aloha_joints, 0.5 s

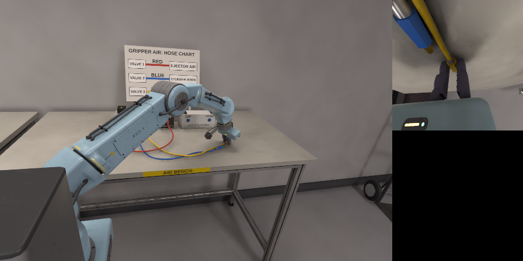R joints 50 61 -5 53 -12 55 -6, 514 -598 15, 17 -29 -94, 87 48 1, 14. Torso joints 472. Base. Camera -322 -207 472, 88 -25 -42, -24 -97 8
[0.879, 1.062, -0.080, 0.918, -0.216, 0.954, -0.113, 0.20, 0.472, 0.000, 0.000, 0.000]

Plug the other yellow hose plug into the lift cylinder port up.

[0.859, 0.933, 0.029, 1.064, -0.258, 0.895, -0.375, 0.00, 0.472, 0.000, 0.000, 0.000]
